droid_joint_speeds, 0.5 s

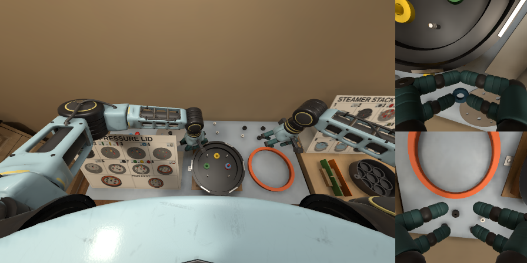R joints 32 81 -53 120 72 -76 -58, 368 -343 136, 0 0 -100, -12 99 0, 29, tips 19 -23 109, 19 22 109, -19 22 109, -19 -23 109. L joints 70 19 -102 97 68 -75 19, 384 13 76, 0 0 -100, -43 90 0, 0, tips 19 5 109, 19 -7 108, -19 -16 108, -19 15 108. Torso joints 857. Base. Head 0 60. Camera 120 -2 679, 49 0 -87, 0 -100 0

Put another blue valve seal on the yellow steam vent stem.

[0.00, 0.00, 0.00, 0.00, 0.00, 0.00, 0.00, 0.74, 0.000, 0.000, 0.000, 0.000, 0.000, 0.000, 0.000, 0.000, 0.000, 0.000, 0.000, 0.000, -0.04, -0.30, 0.03, -0.05, -0.03, -0.11, 0.18, 1.00, 0.000, 0.000, 0.000, 0.000, 0.000, 0.000, 0.000, 0.000, 0.000, 0.000, 0.000, 0.000, 0.000, 0.000, 0.000, 0.000, 0.00, 0.00]
